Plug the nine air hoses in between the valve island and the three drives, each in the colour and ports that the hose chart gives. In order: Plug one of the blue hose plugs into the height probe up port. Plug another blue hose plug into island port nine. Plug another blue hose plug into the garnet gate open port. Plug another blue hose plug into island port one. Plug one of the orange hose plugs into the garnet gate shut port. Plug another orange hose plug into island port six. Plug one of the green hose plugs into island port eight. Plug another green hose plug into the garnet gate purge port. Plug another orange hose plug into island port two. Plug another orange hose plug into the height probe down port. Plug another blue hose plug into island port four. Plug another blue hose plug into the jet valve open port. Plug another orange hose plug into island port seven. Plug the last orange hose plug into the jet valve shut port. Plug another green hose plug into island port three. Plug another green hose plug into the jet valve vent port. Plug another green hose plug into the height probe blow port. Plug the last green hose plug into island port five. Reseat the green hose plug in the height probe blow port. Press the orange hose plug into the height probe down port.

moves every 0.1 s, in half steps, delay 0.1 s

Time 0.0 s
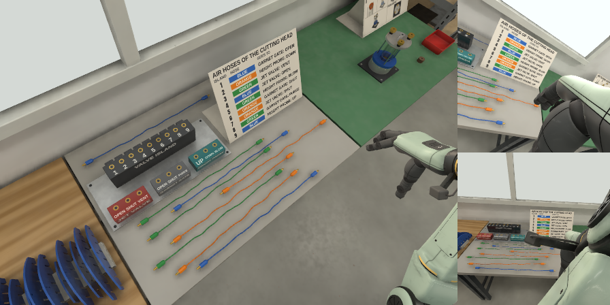C561 R616653328502600500473500596115t519487648i527625649m505626650r484626645e614659245

hold
Rm500498500
Ri497500500m500477498r500488501
Ri495500500m501448482r500451492
Ri493500499m502435455r502430465
Rm502453449r503439438
Rm502479463r504471444
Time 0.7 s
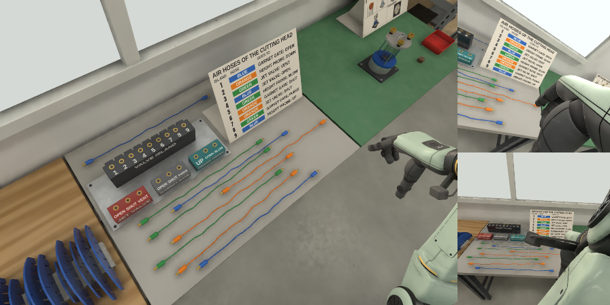C561 R616653328502600500473500596087t519487648i521622649m506563619r484564625e614659245

Rm501495485
Rm501498492
Rm500500495
R500506500m500500496r500500499
R500518500e500518500
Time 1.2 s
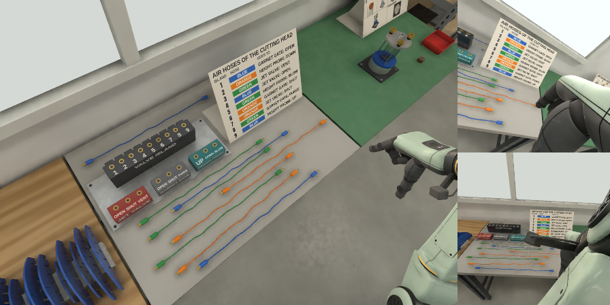C561 R616653328502600500473500596080t520487647i520621650m508552591r487548580e614659245

R500532500e499534502
R500536500e501538503
R500526500e499526502
hold
hold
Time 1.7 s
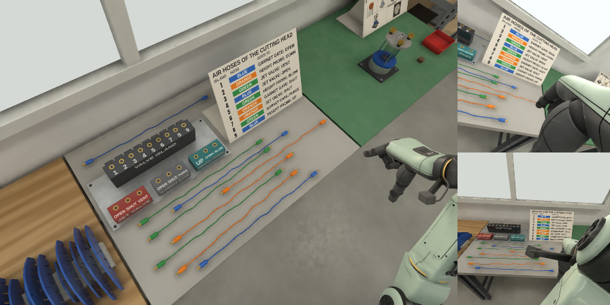C561 R616661328502600500473500596080t520487647i520621650m508553590r487548580e614667245

hold
hold
hold
hold
B505500500
B512500501
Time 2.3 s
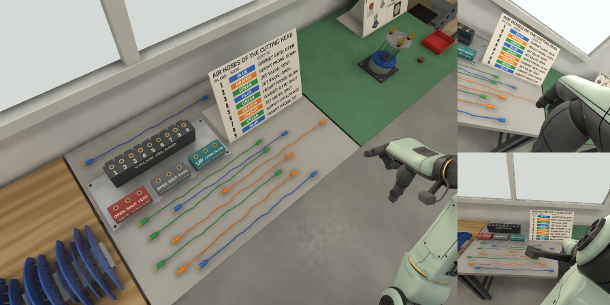C561 R616661328502600500473500596080t520487647i520621650m508553590r487548580e614667245

B520500502
B528500502
B535500502
B541500503
B546500504
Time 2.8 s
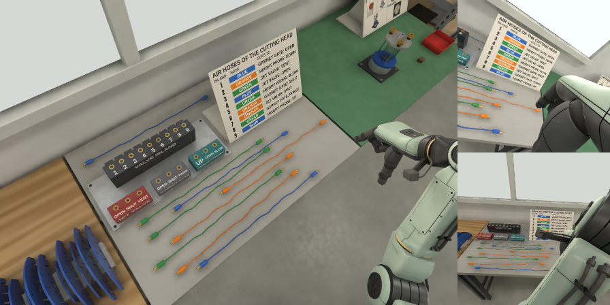C561 R611661342502600500472500596080t520487647i520621650m508552590r487548580e610667257

B551500504
B556500504
B559500504
B560500504
B561500505
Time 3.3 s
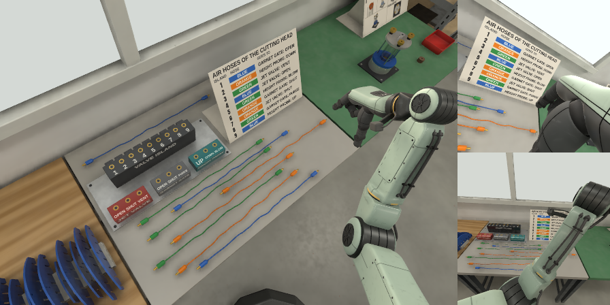C561 R598661375502600500471500596080t520487647i520621650m508553590r487548580e598667292

B562500505
B560500505
B558500504
B555500504
B551500504
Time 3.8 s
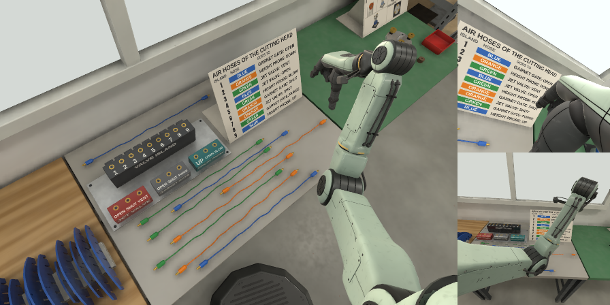C561 R587661404502600500469500595080t520487647i520621650m508553590r487548580e589667318

B545500504
B539500503
B533500502
B526500502
B518500501
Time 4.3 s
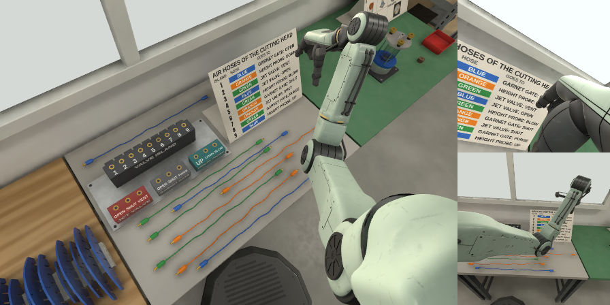C561 R578661425502600500468500595080t520487647i520621650m508553590r487548580e580667341

B510500500
hold
hold
hold
hold
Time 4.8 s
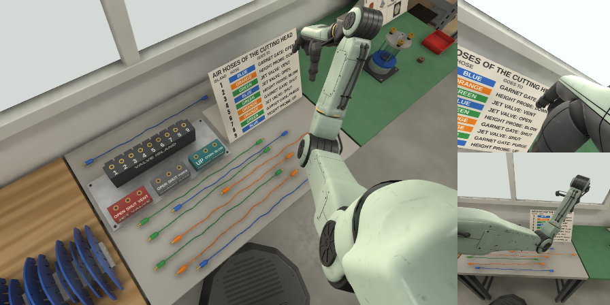C561 R576661428502600500468500595080t520487647i520621650m508553590r487548580e578667346

hold
hold
hold
R479494492t500501500i499500500
R454490487t500504501i500496500
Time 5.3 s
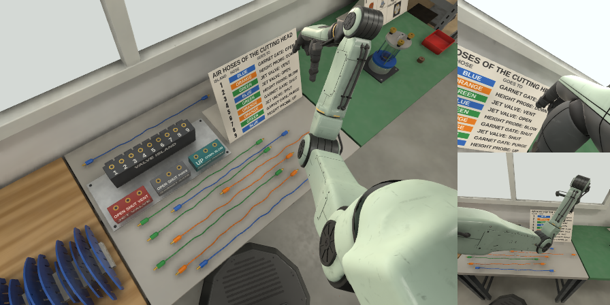C561 R575660428501600500468500595080t520487648i520620650m508553590r487548580e578667345

R432492481503498503500t500507501i500493500
R420496474504498506500t500510501i500491500
R411506470503498508500t500511501i500491500
R404514470503496508500t500511500i500490500
R403520469503496508500t500511500i500489497
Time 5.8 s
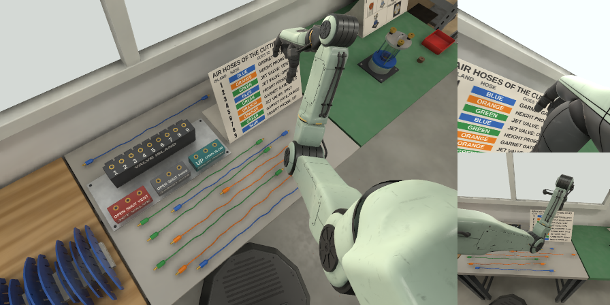C561 R552661421496600504467495594060t520501649i520607650m508553590r487548580e566674341

R403524469505496510500t500510499i500489490
R403526469505496510500t500509496i501490486
R405524468505496510500t500510489i502491484
R408526471505496510500t501511482i502491489
R408528471505494510500t502508484i502491495
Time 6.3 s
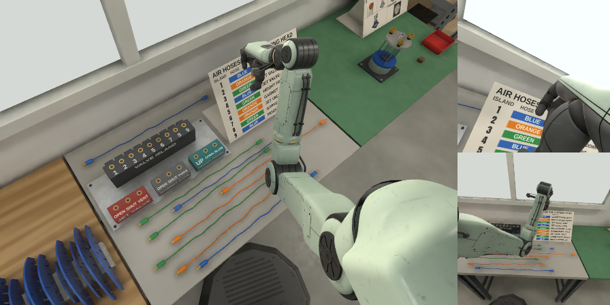C561 R528667413488599508464488593036t520517642i521590633m508553590r487548580e557681332

R409528470505494510500t502508490i502490499
R409528470505494510500t501508497i501495500
R409526470505494510500t500510499i500495500
R409526470505494510500
R411526470503494510500t500502500i500498500
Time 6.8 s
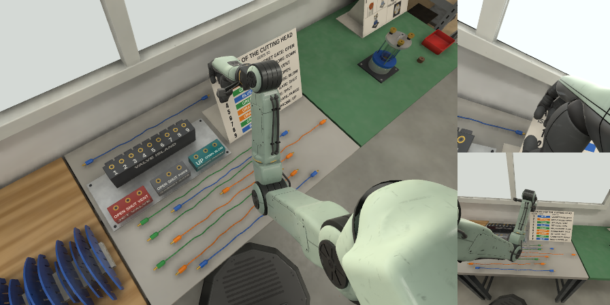C561 R501674405479597511461481590016t522531629i523580631m508552590r487548580e547689320

R410526468501494509500t500501500
R407524469499494508500t500501500
R414522472499494508500t500500499i500498499
R447512482t501504498i501495498m500500497r500500498
R485504494t500501500i500499500m500501500r499500500
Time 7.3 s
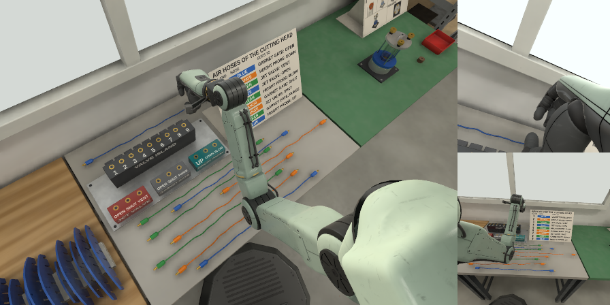C561 R477681397472595510457478588013t522533628i523578630m508552590r487548580e540692312

Rt500503499i500498499m500500499r500500499
Rt500500501i500503501m500500502r500500501
Ri500502501
Rt500499501
R478506491499498502500
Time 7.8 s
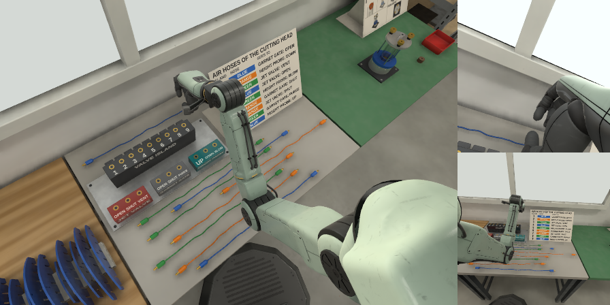C561 R477681397471595510457478588011t522535629i524578630m508553590r487548579e540692311

R440516477499496504500
R411522468497496503500
R403524467494494504500
R404524470494494504500
R406522473494494504500
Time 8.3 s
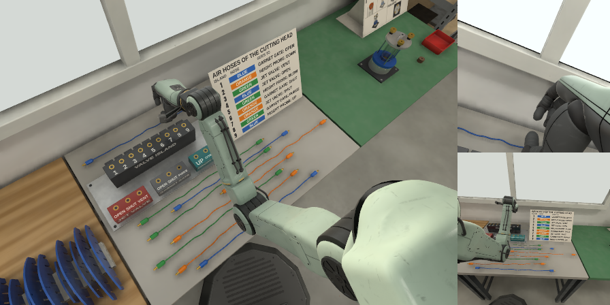C561 R457686390468595505454480587011t522535629i524578631m508553590r487548580e534692308

R406522473494494504500
R404524470492494503500
R404524470490494503500
R407524469490496503500
R407526469491496501500
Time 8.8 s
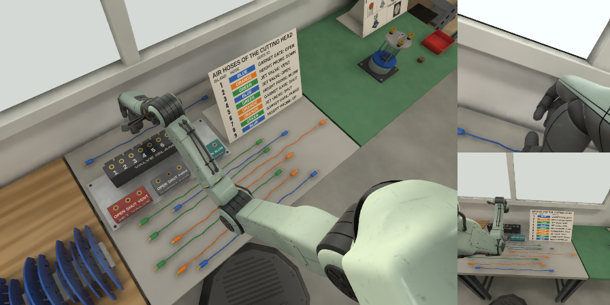C561 R430693381467594496450486585011t522535629i524578631m508553590r487548580e523688308

R407528469491496501500
R409530470490496503500
R413534471490496503500
R416544472491496501500
R424556475491496501500
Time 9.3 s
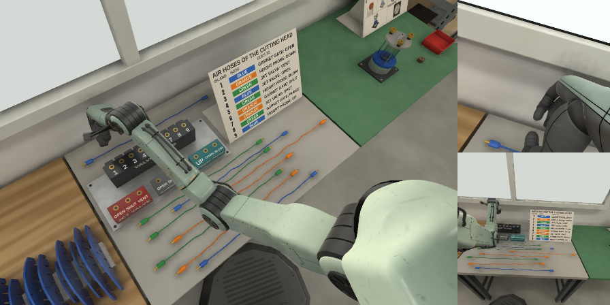C561 R403703371467593485446495584011t522535629i524578631m508553590r487548580e508680308

R441570482490498503500
R462580488490498503500
R479580492493498502500
R492572499
R499564502497500501500
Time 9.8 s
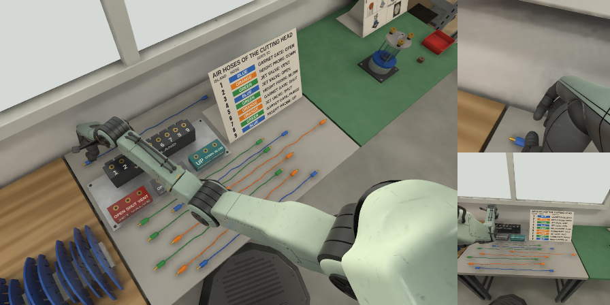C561 R393722367468592477444501583011t522535629i524578631m508553590r487548580e504676309

R501554503
R501536503
R501516503
hold
hold
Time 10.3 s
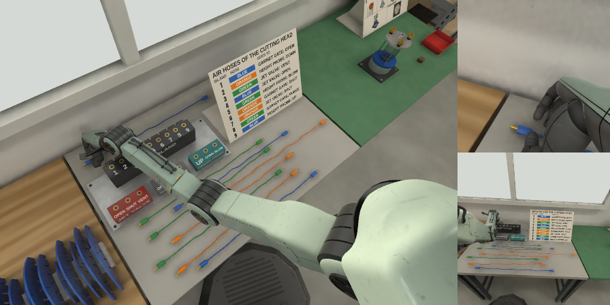C561 R392732367467591476444502583011t522535629i524578631m508553590r487548580e503675310

hold
R492514493t500501499i500499499
R487526489t500504499i500496499m500500498r500500499
R488526491t500501500i500499500m500500499r500501500
R493520495t500504499i500496499m500500498r500500498
R499512497t500499501i500501501m500500501r500500501
